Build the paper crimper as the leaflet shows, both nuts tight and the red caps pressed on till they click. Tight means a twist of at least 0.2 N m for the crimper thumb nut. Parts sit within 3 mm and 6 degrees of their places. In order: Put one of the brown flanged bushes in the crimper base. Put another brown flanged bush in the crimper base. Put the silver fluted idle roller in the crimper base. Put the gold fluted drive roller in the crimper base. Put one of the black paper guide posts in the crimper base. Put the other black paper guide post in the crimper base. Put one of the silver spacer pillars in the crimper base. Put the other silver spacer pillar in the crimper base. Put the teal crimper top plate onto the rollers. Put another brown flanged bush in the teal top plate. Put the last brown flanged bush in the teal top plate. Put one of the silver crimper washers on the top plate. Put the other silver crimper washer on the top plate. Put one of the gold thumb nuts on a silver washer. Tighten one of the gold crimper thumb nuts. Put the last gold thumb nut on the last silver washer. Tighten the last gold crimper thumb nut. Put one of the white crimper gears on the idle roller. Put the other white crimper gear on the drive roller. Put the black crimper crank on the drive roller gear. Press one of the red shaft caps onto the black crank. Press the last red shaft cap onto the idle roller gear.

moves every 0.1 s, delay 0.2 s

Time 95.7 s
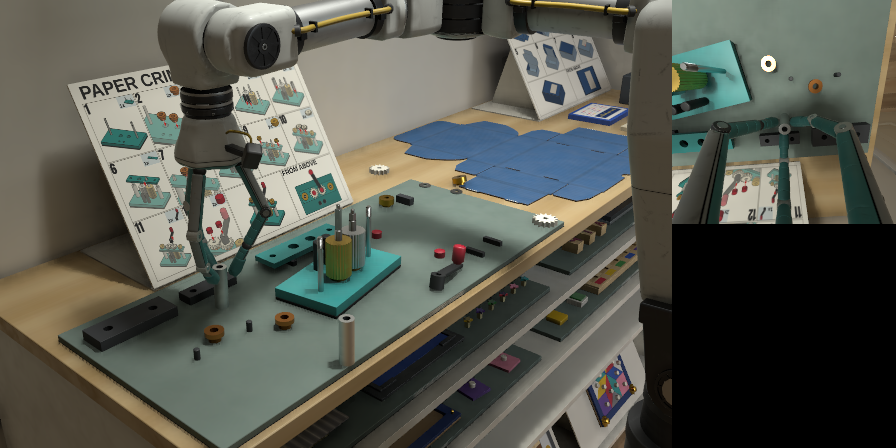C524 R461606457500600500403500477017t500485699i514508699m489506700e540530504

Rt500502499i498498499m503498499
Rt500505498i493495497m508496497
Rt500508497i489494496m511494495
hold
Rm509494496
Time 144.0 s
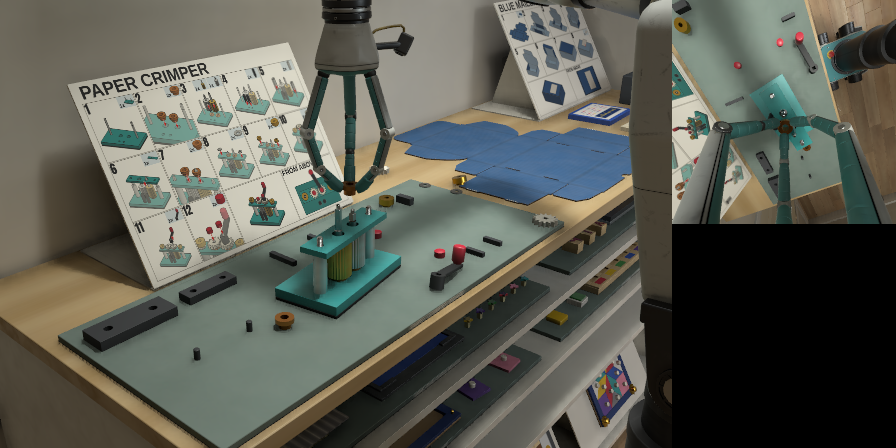C524 R501585474501600496493497400017t500486699i514508699m487508699e574523532

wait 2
R500501499
R501503500
R502505501501500500500
R502505501
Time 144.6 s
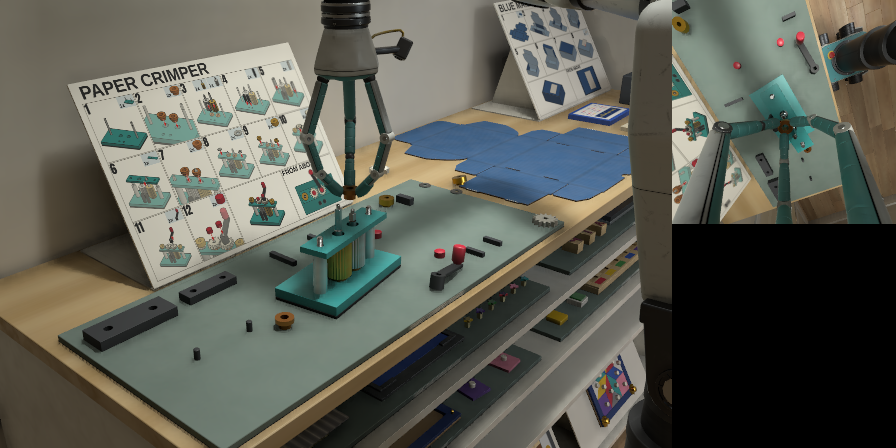C524 R501586474502600497493497400017t500486699i514508699m487508699e574523532

R502505501
R502504500
R502505500
R502505500
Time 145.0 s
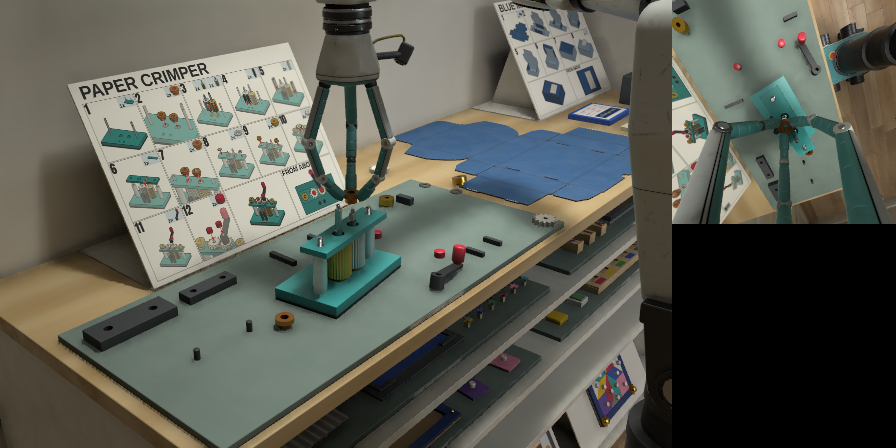C524 R502588475502600497493497400017t500486699i514508699m487508699e574525532

R501506499t501510497i483490493m515494495
R500505499
R499505499
R499505499
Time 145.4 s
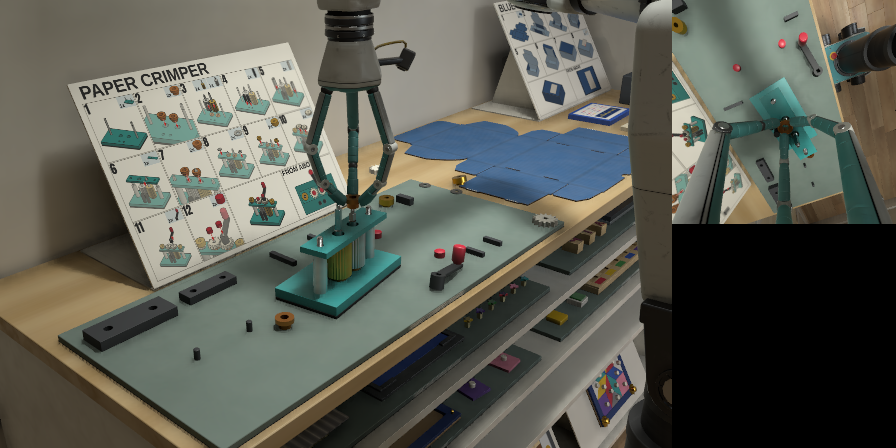C524 R502590476502600497493498400018t500486699i514508699m487508699e575526533

R499506498
R500506498
R500506498
R500499499
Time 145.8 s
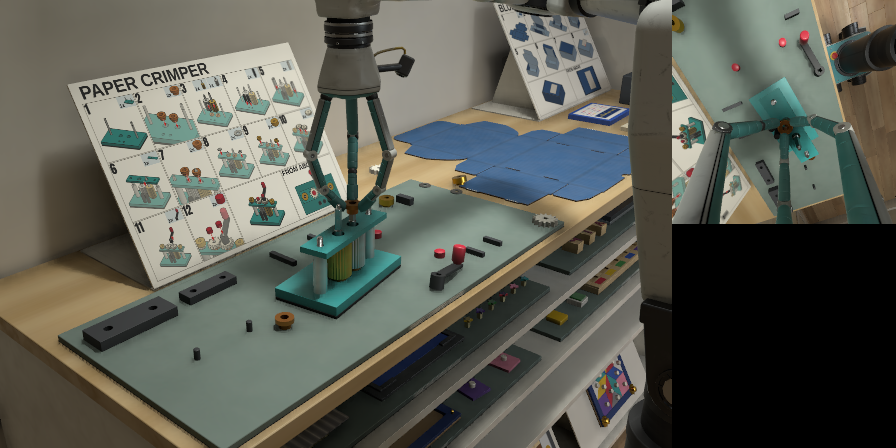C524 R502591476501600497493498400017t500486699i514508699m488508699e575527533

hold
hold
hold
hold
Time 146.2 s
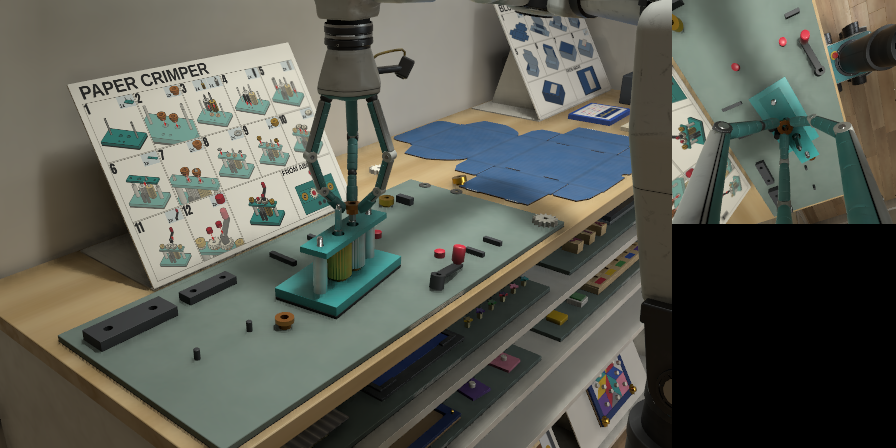C524 R502592476502600497493497400018t500486699i514508699m488508699e575527533

R500499498
hold
R501497498t501510497i482491493
R501496499
R501495499
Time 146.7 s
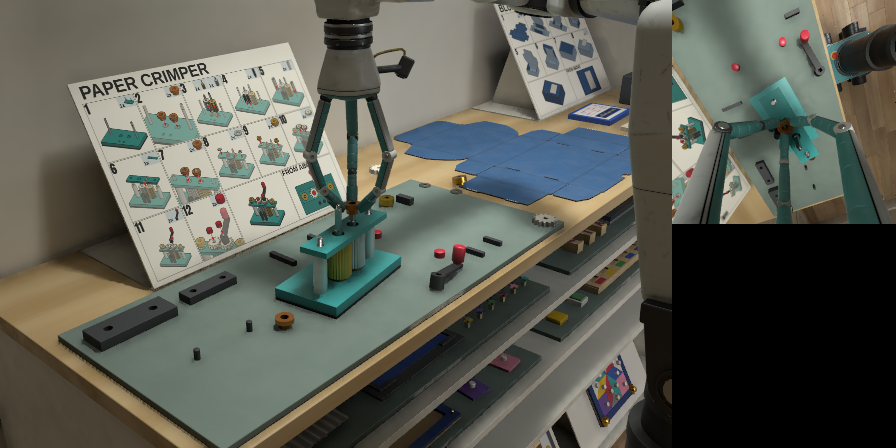C524 R502591476502600497493498400018t500486699i514508699m487508699e575527533

hold
hold
hold
R501499497504500502500
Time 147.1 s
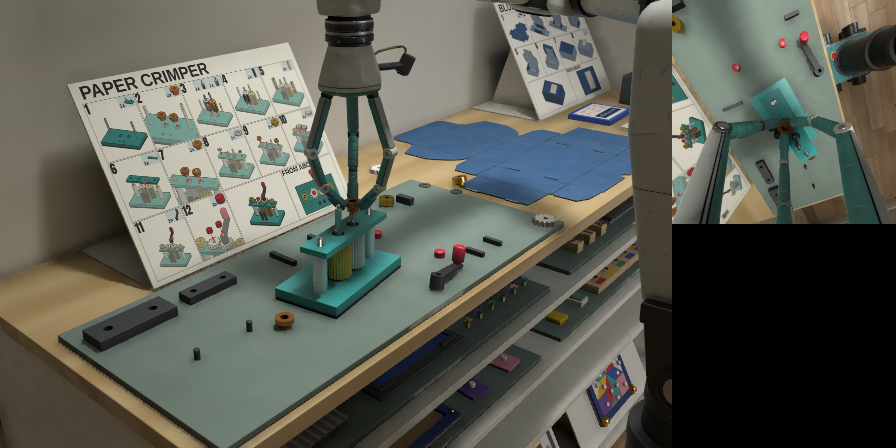C524 R502590476501600497493498400018t500486699i514509699m487508699e575526533

R501499496506500503500
R501499495506500503500
hold
hold
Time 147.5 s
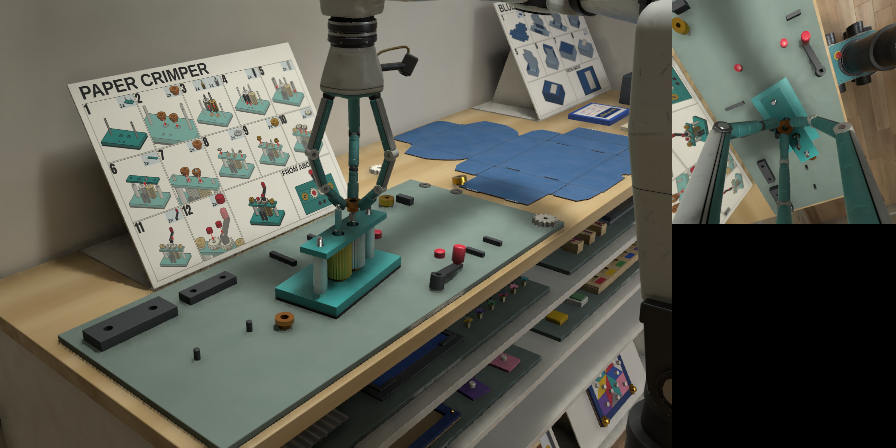C524 R503590475499600502493502400018t500486699i514509699m487508699e574525532

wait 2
R500499499
R500500499
R500501499
R500501499
R500501499
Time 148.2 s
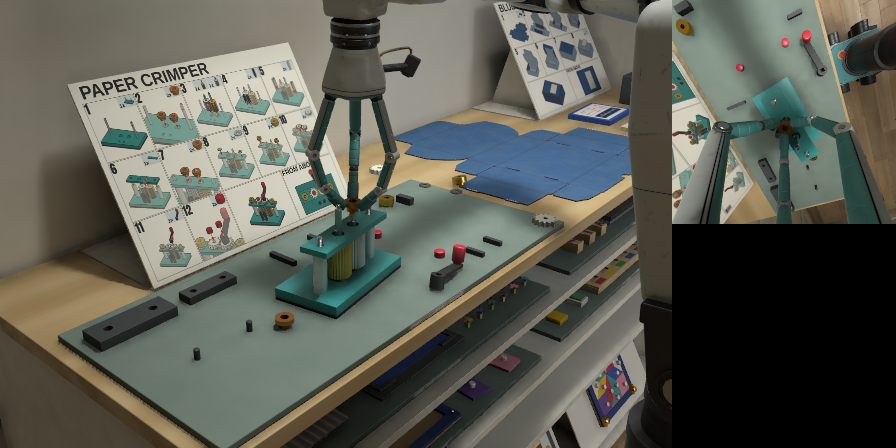C524 R502590475498600503493503400018t500486699i514509699m487508699e574525532

R500501499
R500501499
R500501499
R500501499
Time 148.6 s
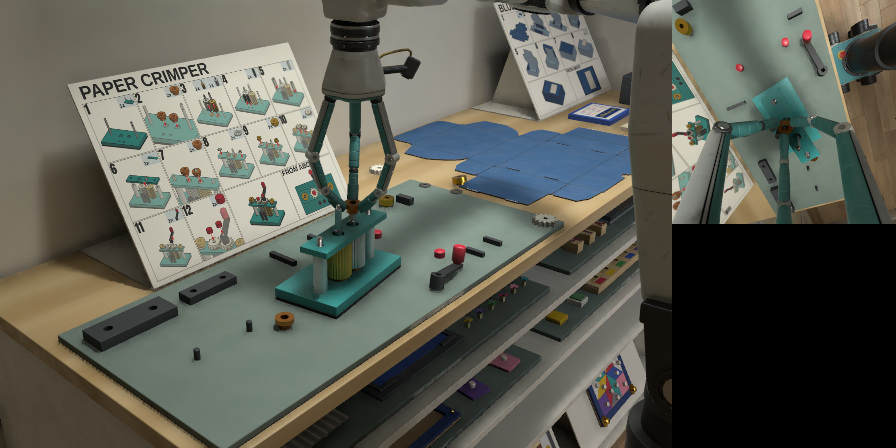C524 R502591476499600503493503400018t500486699i514509699m487508699e574526532

R500501499
R500501499
R500501499
hold
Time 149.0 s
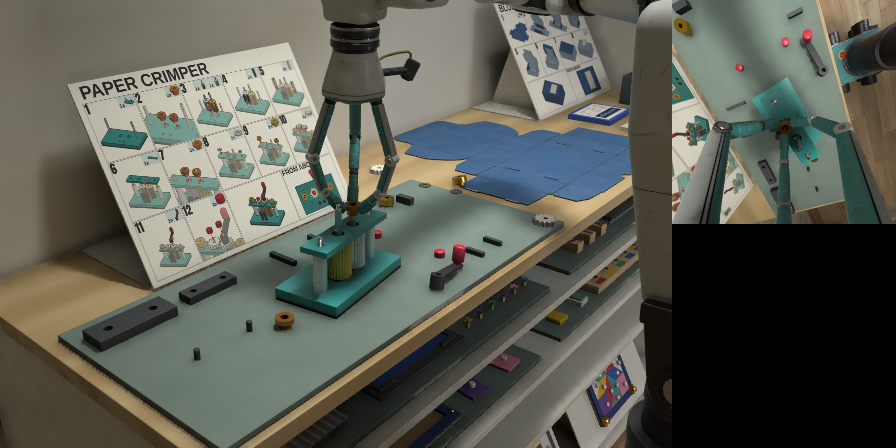C524 R502592476499600503493503400018t500486699i514509699m487508699e574526532

R500501499
hold
R500501499
hold
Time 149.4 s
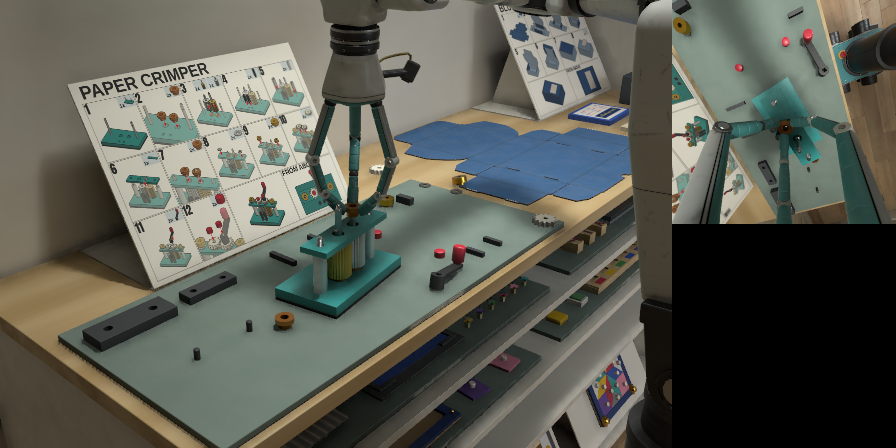C524 R502592476498600503493503400018t500486699i514509699m487508699e574527532

hold
hold
R500502496
R500504494
hold
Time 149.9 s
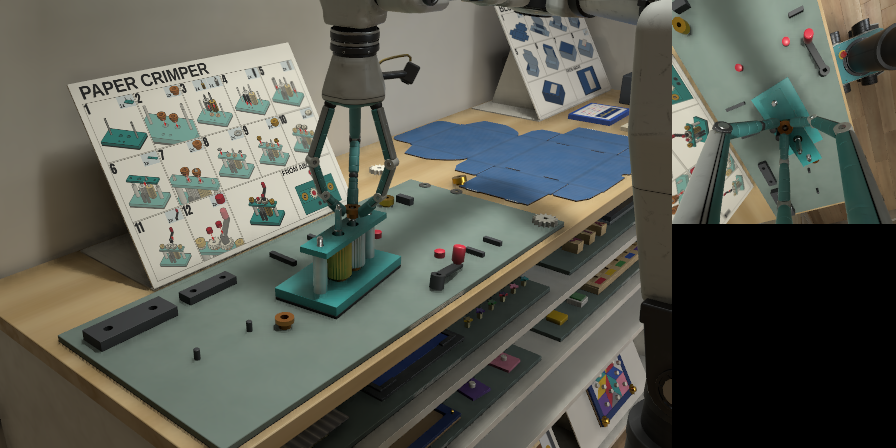C524 R502593476498600503493503400018t500486699i514509699m487508699e574527532

hold
hold
hold
hold
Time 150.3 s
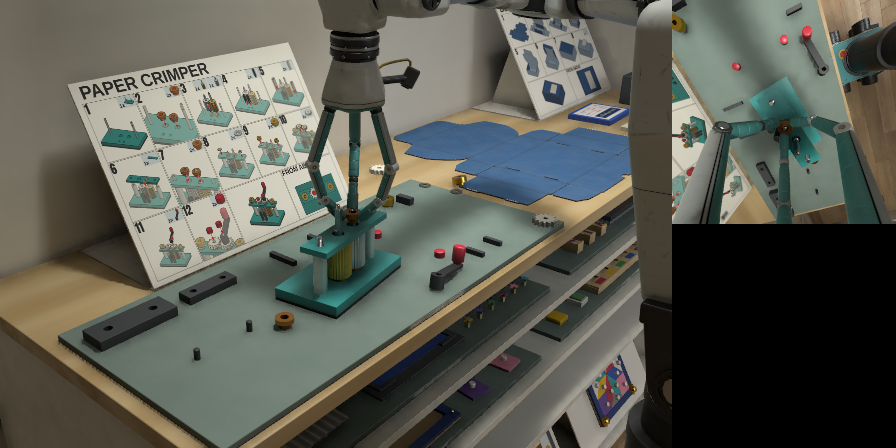C524 R502594475498600503493503400018t500486699i514509699m487508699e573527532

R500500498
hold
R501501498
hold
R501501499
R500501499
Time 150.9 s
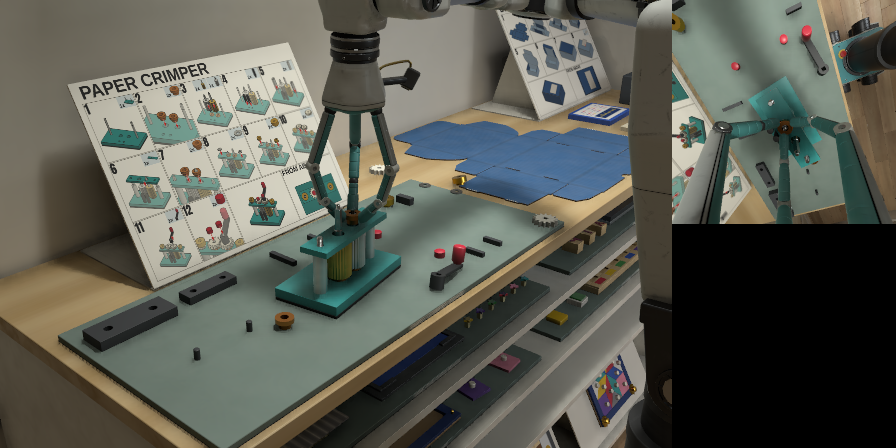C524 R503595475499600503493503400018t500486699i514509699m487508699e573528532

R500501499
R500501499
R500501499
R500501499
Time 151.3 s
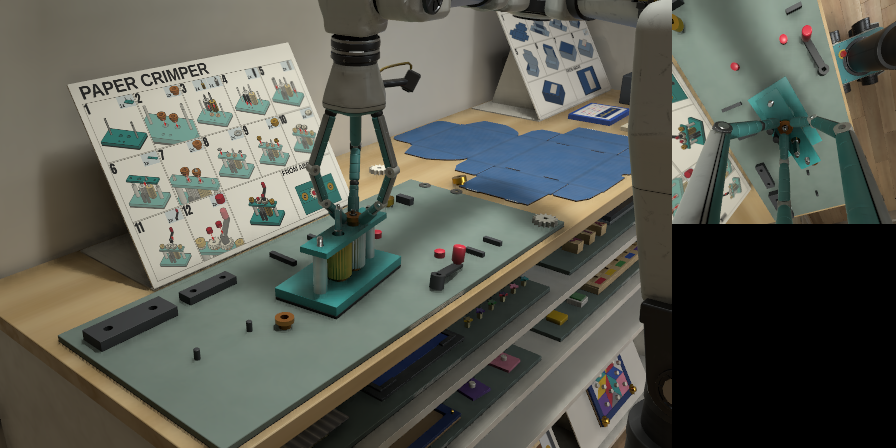C524 R503595475498600503493503400018t500486699i514509699m487508699e574528532

R500501499
R500501498
R500501498
R500501498
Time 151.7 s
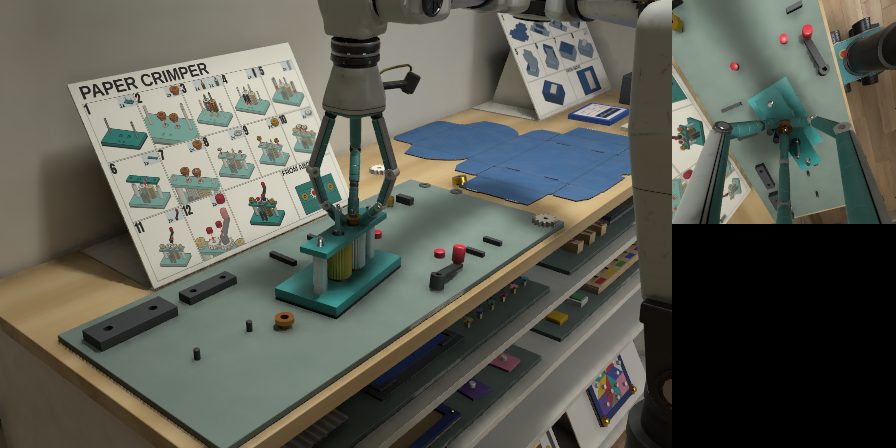C524 R503596475498600503493503400018t500486699i514509699m487508699e574529532

R500501499
hold
R500501499
hold
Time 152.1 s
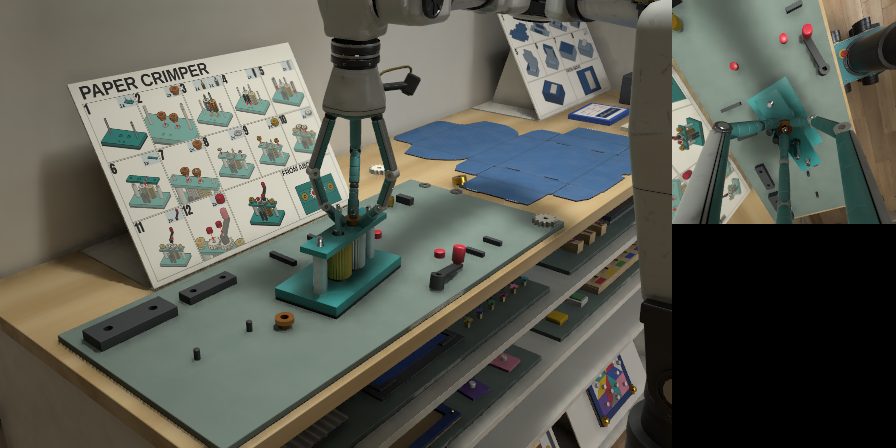C524 R503596475498600503493503400018t500486699i514509699m487508699e574529532

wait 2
R500500499t500505499i491495498m508497498
Rt500501500i500500501m500500501
R501501499t500499500i501500500m499501500
Rt500499500i501501500m499501500
Rt500498499i502501499m498501499
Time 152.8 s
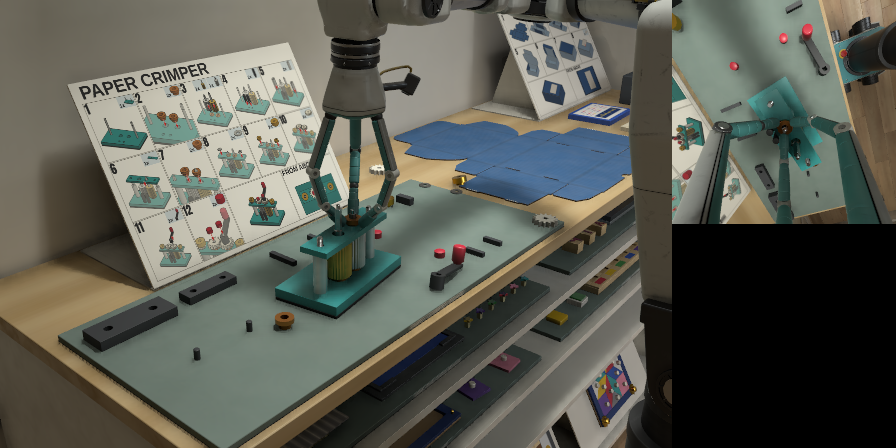C524 R503596475498600503493503400019t500485699i515509700m486508700e574529532

Rt500497500i503502500m498502500
Rt500490500i509505500m491505500
Ri511506501m490506501
Ri512506501m489506501
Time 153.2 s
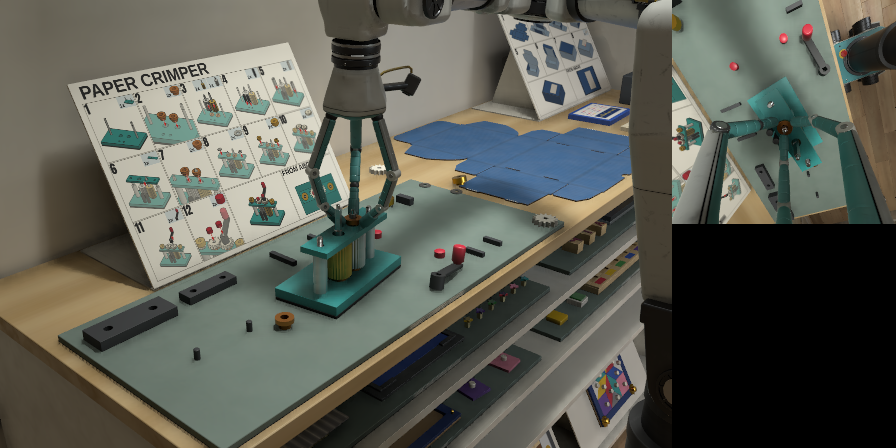C524 R503596475498600503493503400023t500482699i515510698m485509699e574529532

Ri504501501m492505501
Ri498498500
R499500498i496498500
hold
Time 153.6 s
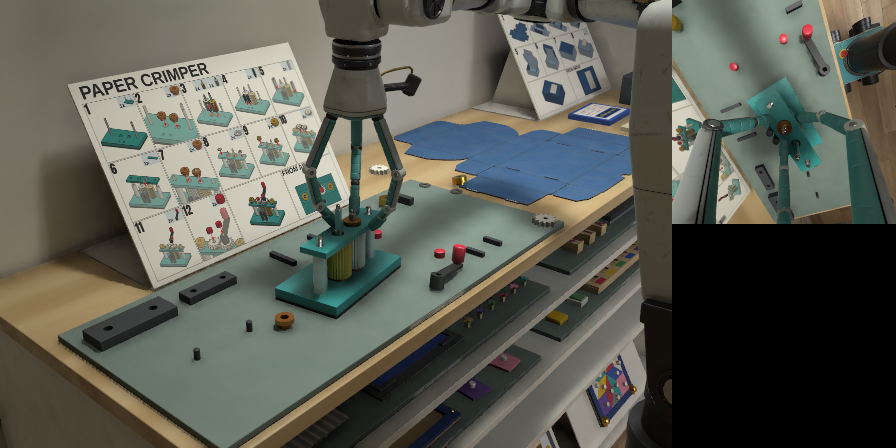C524 R503596475498600503493503400044t500474699i527515699m476514699e574529532

R500500498m497502502
R501495498m498501502
R502486499
R501471498m499501501
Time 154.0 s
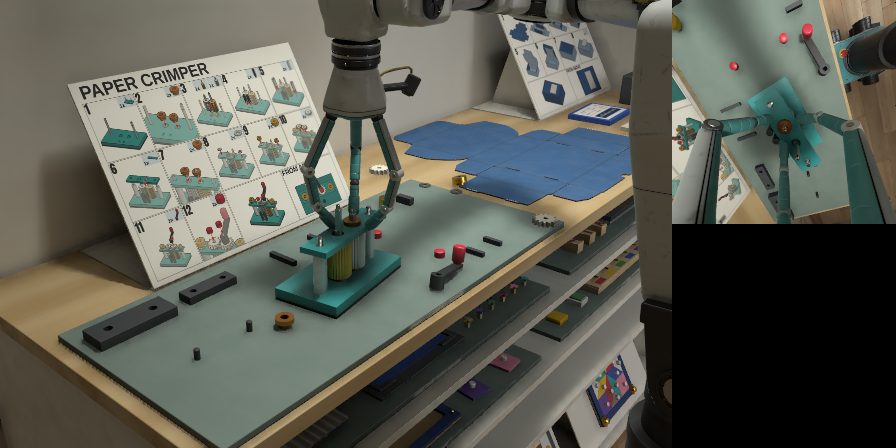C524 R503596475498600503493503400042t500474699i523514699m475514699e574529532

R499454497m503498499
R496450491500504500500m504498499
R491458485500512500500
R486473479500521500500
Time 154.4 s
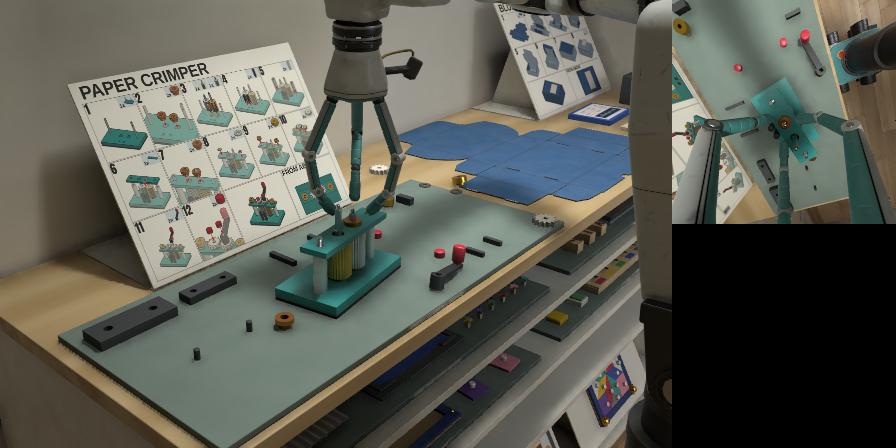C524 R503587475498600503492503400042t500474699i523514699m474515700e573522531

R484487476499528500500
R482497474499532500500e478488484
R481505472499535500500e476494483
R479510471499536500500e475497482
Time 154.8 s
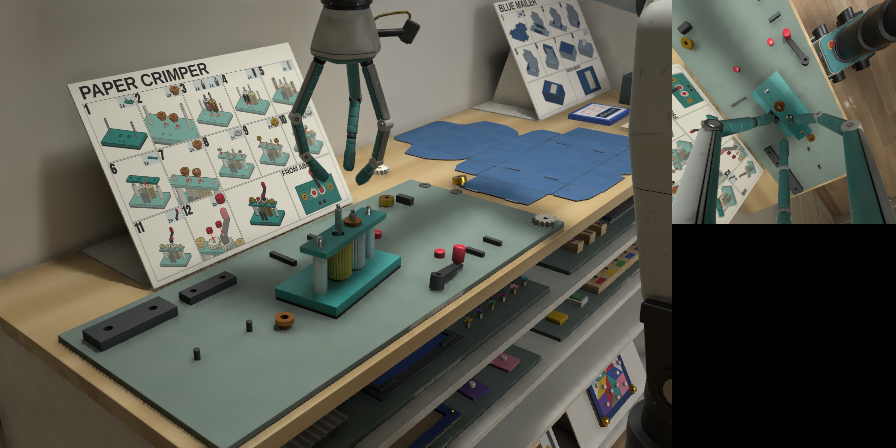C524 R499578469499600503469503405041t500474699i523514699m476514700e566517527

R478512469499536500500e474501481
R478514469499536501500e475502481
R479515470499535501500e476501480
R480516472499535501500e478503481
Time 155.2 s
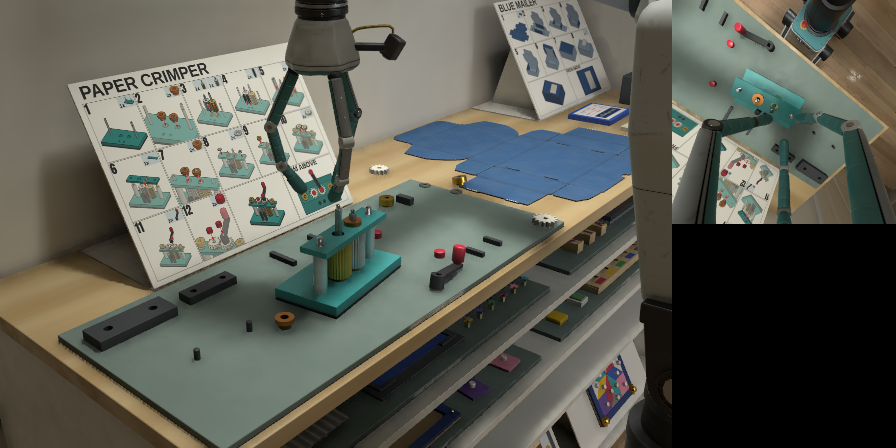C524 R492581460500600502434502425041t500474699i523514699m477514700e557516520

R481517475499536501500
R483522477499533501500
R486528480499527501500
R489535483499519500500
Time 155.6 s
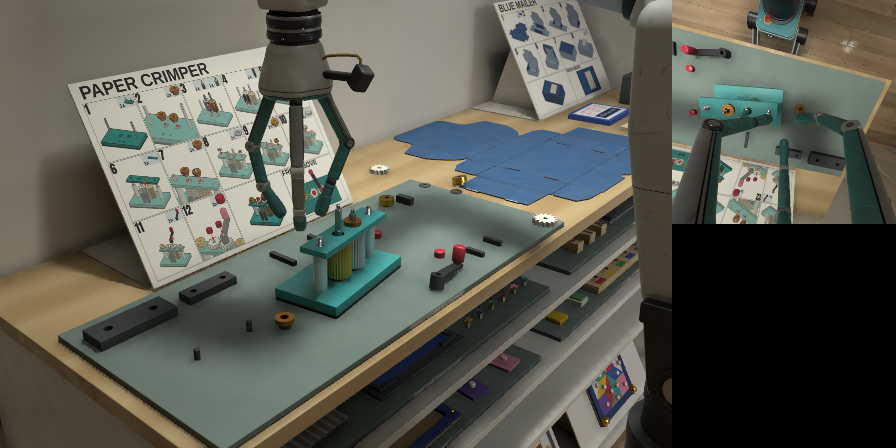C524 R486587451501600501410501457041t500474699i523514699m477514700e550517513

R493543485
R495543489
R498539492
R499527496
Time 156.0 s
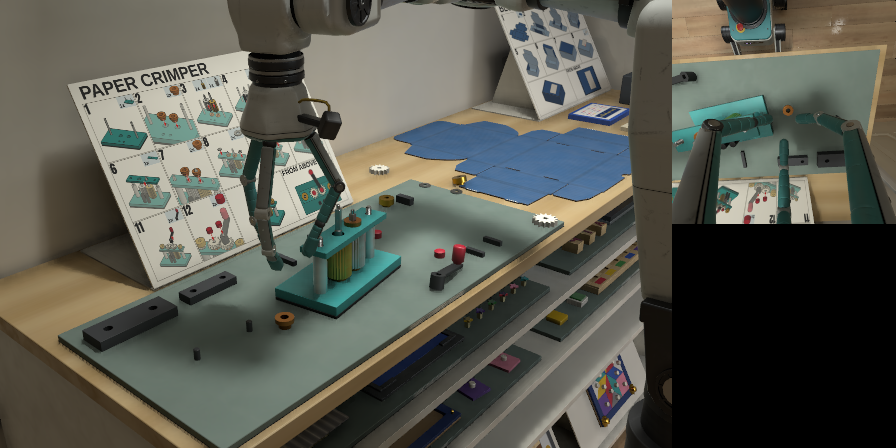C524 R483599446501600500403501477041t500474699i523514699m477514700e545524510

R500515498
hold
hold
hold
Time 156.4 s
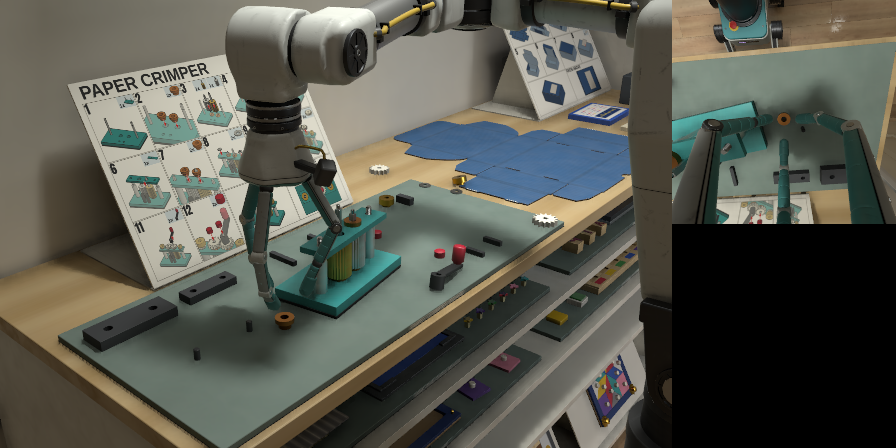C524 R482608445501600500403501477041t500474699i523514699m477514700e545528510

hold
R500508498
R500516498e499506500
R501522498
R501521499
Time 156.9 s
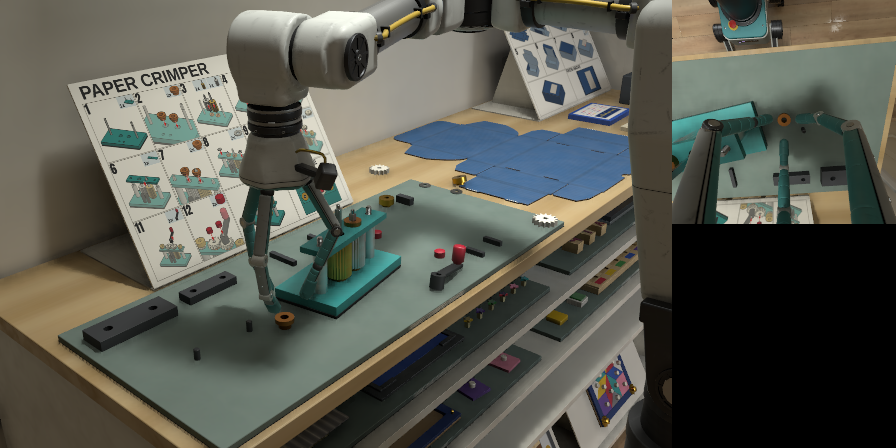C524 R482609445501600500403501477041t500474699i523514699m477514700e545529510

R501514499
hold
R500502499
hold
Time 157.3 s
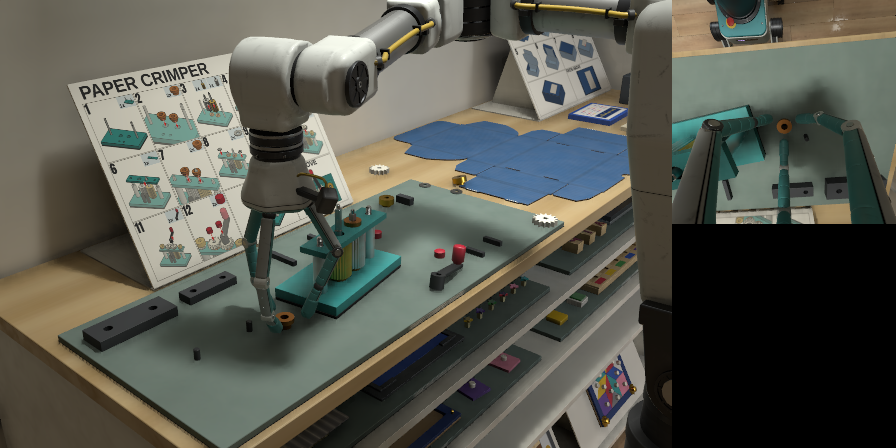C524 R482616444501600500403501477041t500474699i523514699m477514700e545532510

hold
hold
Rt500504500i496498500m505497500
R500499498
Rt500504500i496498500
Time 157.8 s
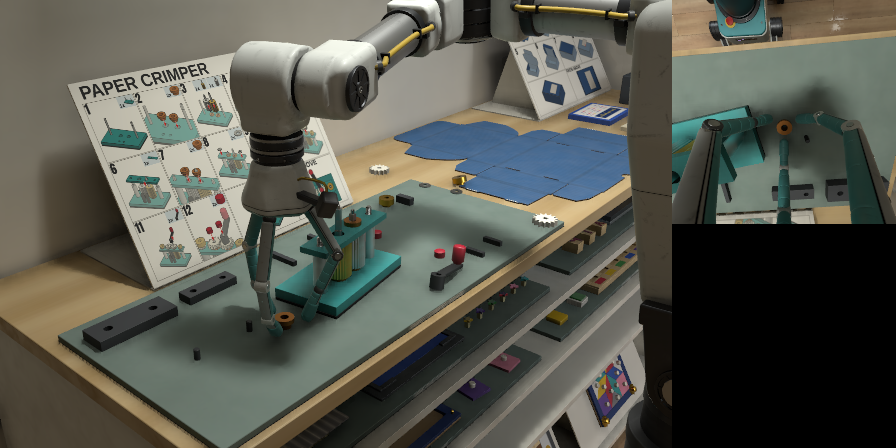C524 R482616445501600500403501477039t500474699i522513699m477513700e545532510

Rt500504500i496498500m505497500
Rt500504500i496498500
R500499499t500504500i497498500m504497500
Rt500504500i497497500m505497500
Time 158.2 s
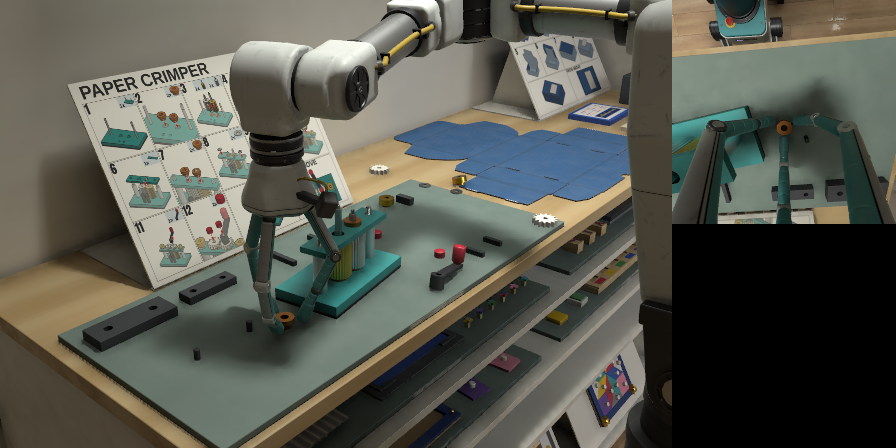C524 R482616444501600500403501477026t500480699i517510699m484509700e544532510

Rt500504500i497497500
Rt500504500i496498500m501500500
Rt500503499i496498499m505497498
Rt500507497i491495496m511494495
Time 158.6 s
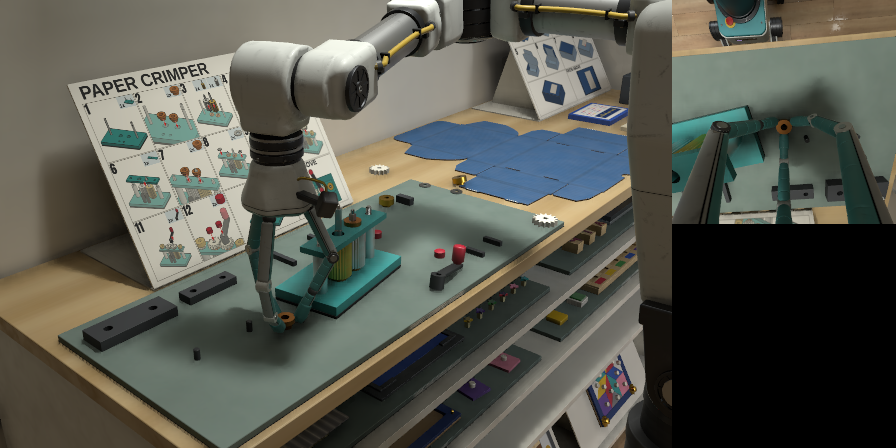C524 R482616444501600500403501477020t500483700i515509700m486508700e545532510

Rt500508497i490493496m513492495
Ri490494496m511493496
hold
hold
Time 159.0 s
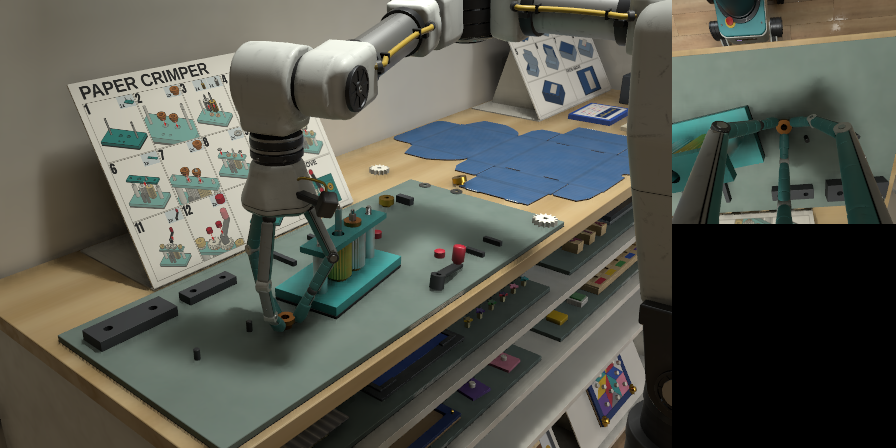C524 R482616444501600500403501477018t500484699i514508699m488507699e545532510

R500490499
R500479499
R500463500
R502451503500501500500
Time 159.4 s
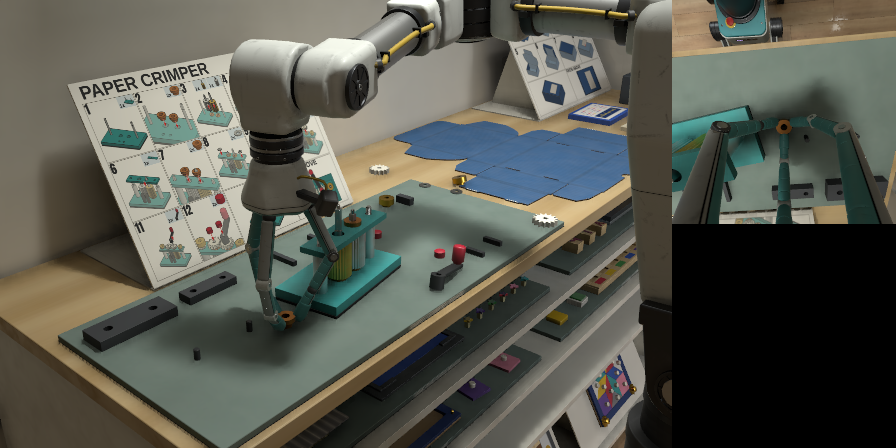C524 R482614445501600500403501477018t500484699i514508699m488507699e545531510

R507443513500507500500
R513441522500514500500e522467518
R520442531499521500500m509492496e531466524
R526444536499526500500
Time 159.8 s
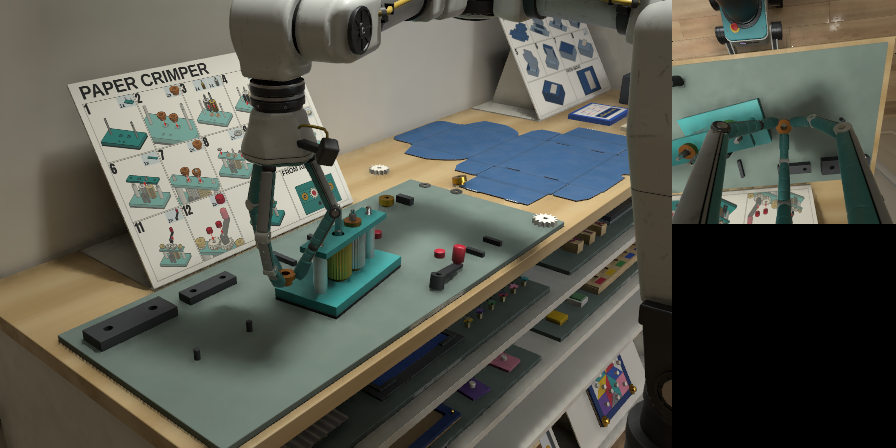C524 R484597448500600500401500483018t500484699i514508699m488507699e548522513

R529445539499528500500
R530449539499528499500
R526466536499526499500
R520487530499522499500t500509497i490492496m511492496
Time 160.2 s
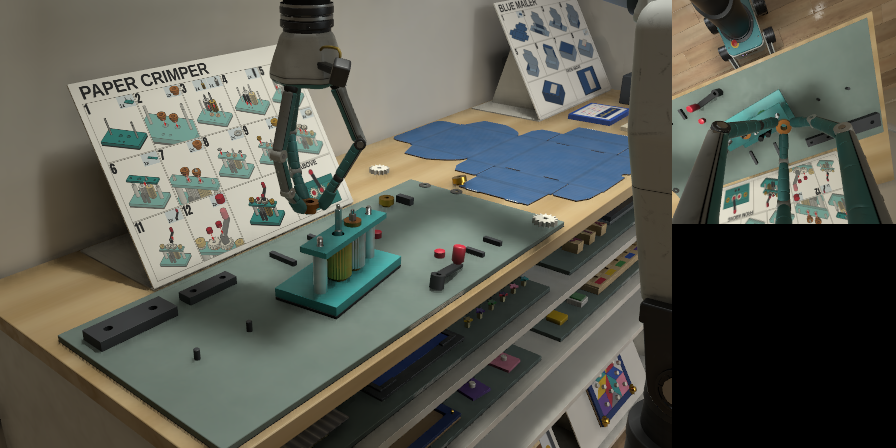C524 R493579461499600498401499514018t500484699i514508699m487507699e562511522

R512507520499514499500m512492496
R506517509t500510497i489492496
R503516502
Ri488492495m512492495
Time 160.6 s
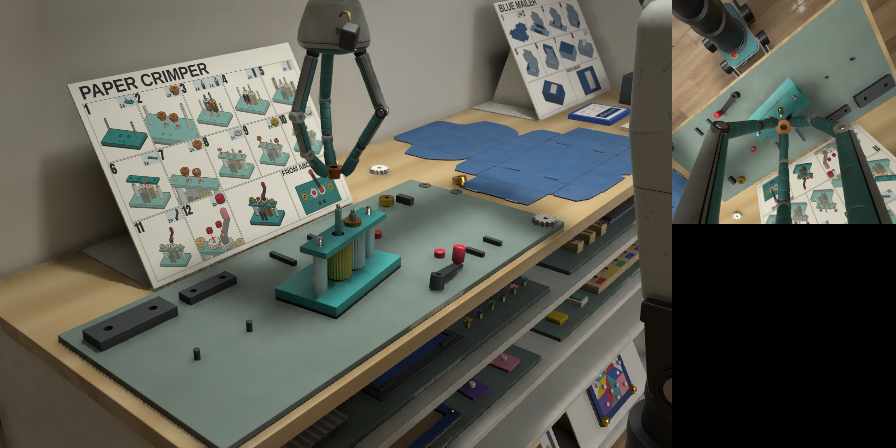C524 R499578469499600497405501532018t500484699i514508699m488507699e570511527

R500503498
Rm512491495
hold
hold
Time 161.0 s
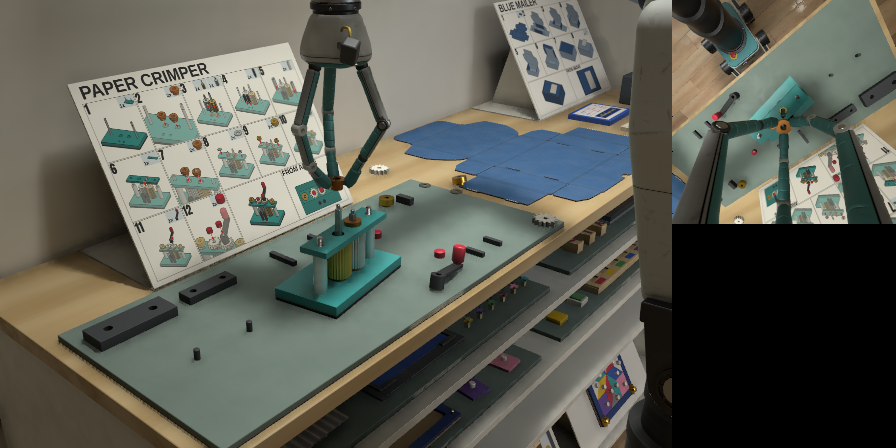C524 R499580469500600497406501533018t500484699i514508699m488507699e570512528

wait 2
R500501498501500500500
R501503497502500500500
R501505495
R501506495502500500500
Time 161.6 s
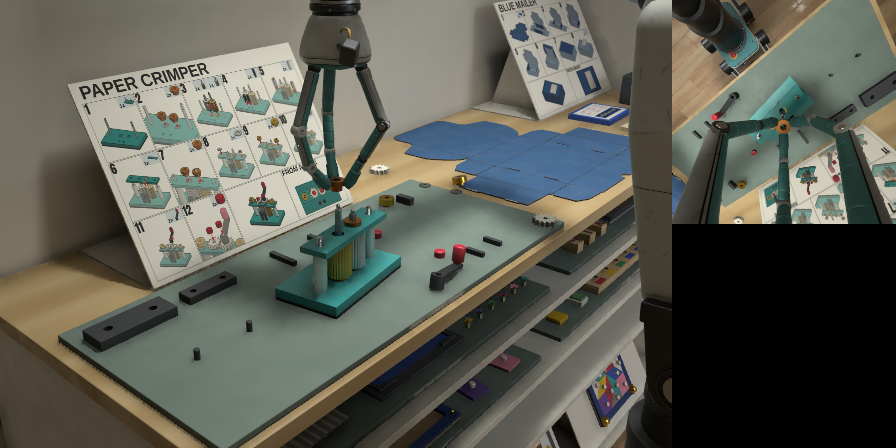C524 R499581469500600498406500533018t500484699i513508699m488507699e569512527

R501507495
R501507496502500500500
R501507497
R501507498
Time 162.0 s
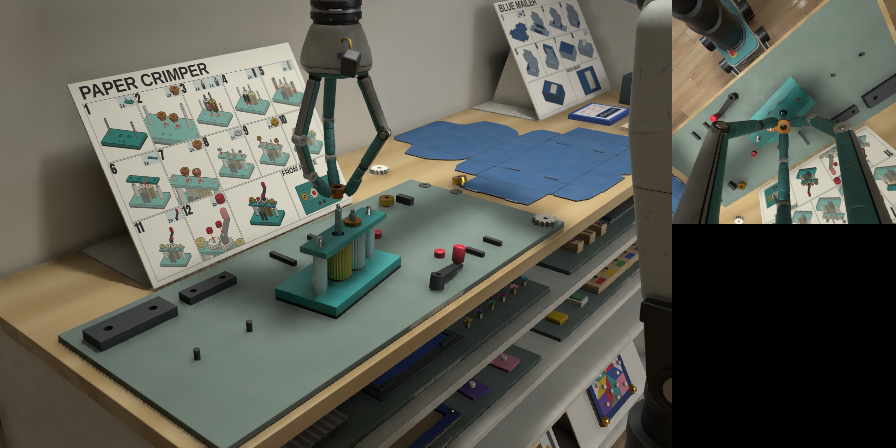C524 R499583468500600500406500533018t500484699i513508699m488507699e568513527

R501507499
R501507499
R501507500
R500507499i489492496e502502502
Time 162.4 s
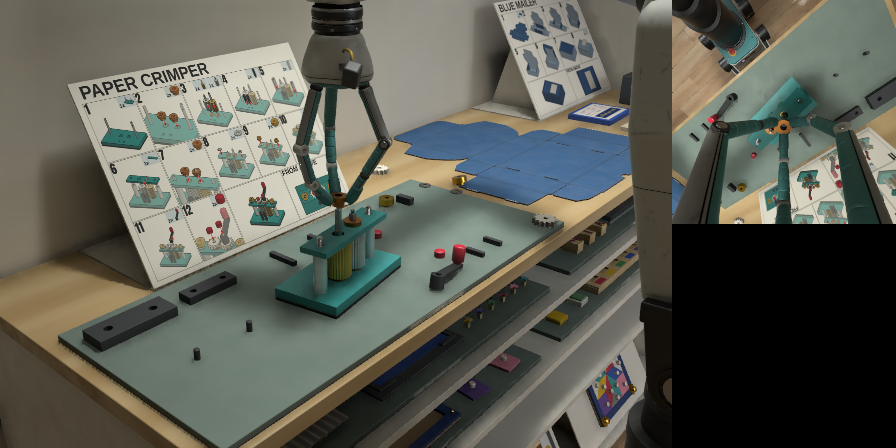C524 R499586468500600500406500533018t500484699i513508699m488507699e568514527

R500506499
R500506498
R500506498
R500507498
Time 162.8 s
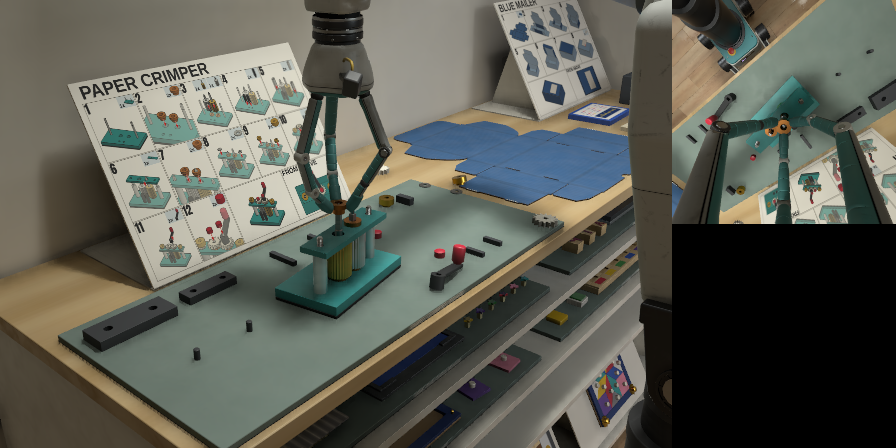C524 R499589468500600500406500533018t500484699i514508699m488507699e568515527

R500507498
R499507498
R500507498m511490495
R500507498
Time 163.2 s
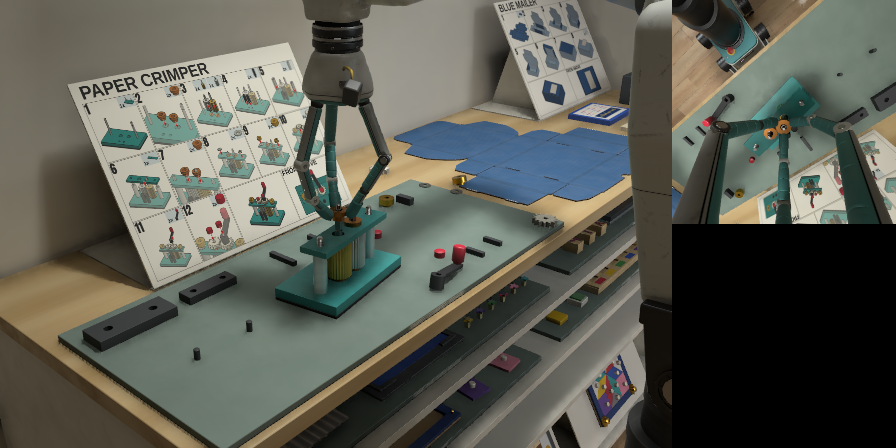C524 R499591468500600500405500533018t500484699i514508699m488507699e568516527

R500506498
R499505498
hold
hold
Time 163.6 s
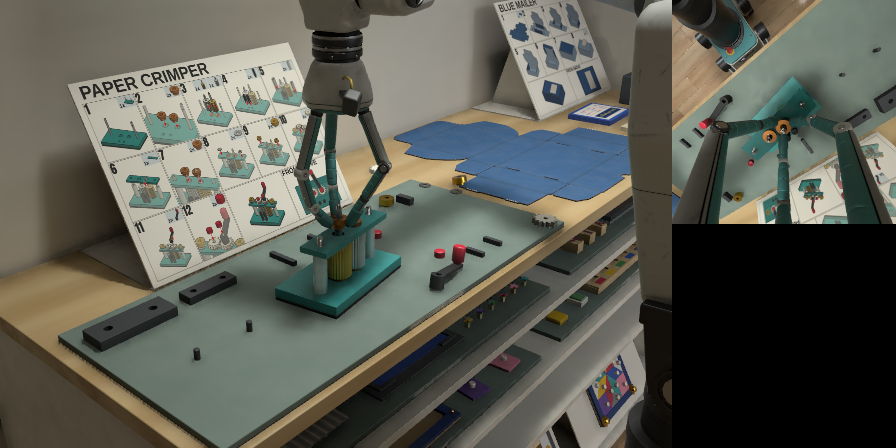C524 R499594468500600500405500533018t500484699i513508699m487506699e567518527

Rt500512496i490491496m513491495
hold
Ri489490495
Rm513490494
